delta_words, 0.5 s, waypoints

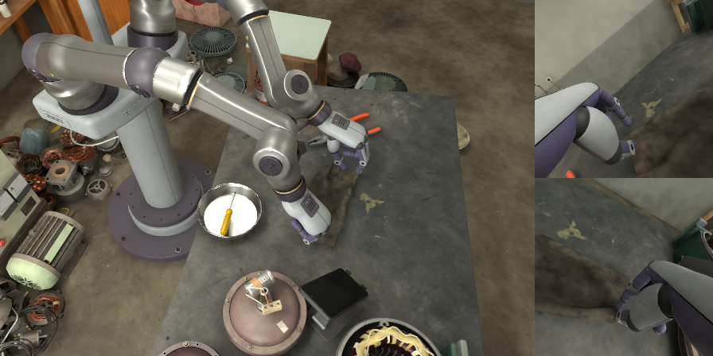R 77 808 475, -17 98 13, 81 22 -54, 0, tips 17 44 137, 23 58 138, 5 33 83, -11 28 75. L 205 789 646, 25 96 -11, -88 28 38, 6, tips 17 -31 137, 24 -71 138, 5 -36 98, -11 -30 88. Camera 833, -1 79 61, 100 1 0

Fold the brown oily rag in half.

R right 6 down 3 near 3 tipnear 1 ccw 2 tipright 2t501505498i500494498m500500502r500500500 L tipaway 0 open 1t500500500i500500500m500500500r500500499
